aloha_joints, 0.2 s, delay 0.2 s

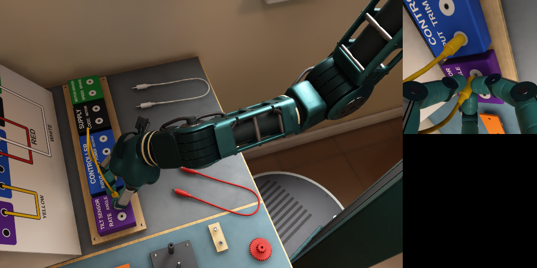R joints -72 9 85 -41 -52 -101, 279 448 69, 11 43 -90, -95 -22 -22, 8, tips 0 -13 152, 9 5 149, -11 7 152. Torso joints 774. Base. Camera -5 544 757, 35 -39 -85, -68 -73 6
[-1.264, 0.154, 1.490, -0.721, -0.907, -1.771, 0.05, 0.000, -0.013, 0.152, 0.009, 0.005, 0.149, -0.011, 0.007, 0.152, 0.774, 0.000, 0.000, 0.000]

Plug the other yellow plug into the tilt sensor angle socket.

[-1.264, 0.218, 1.449, -0.661, -1.000, -1.880, 0.00, 0.000, -0.009, 0.150, 0.010, 0.006, 0.150, -0.007, 0.004, 0.150, 0.773, 0.000, 0.000, 0.000]
